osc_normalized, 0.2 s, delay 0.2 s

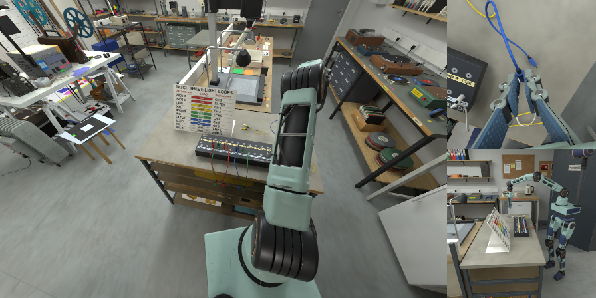R 572 -368 1035, 5 1 -100, 29 -96 0, 10. Base. Camera -4 122 1588, 64 -10 -76, -16 -99 0

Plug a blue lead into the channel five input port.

[-0.045, 0.017, 0.115, -0.010, -0.201, -0.306, 1.00, 0.000, 0.000, 0.000]
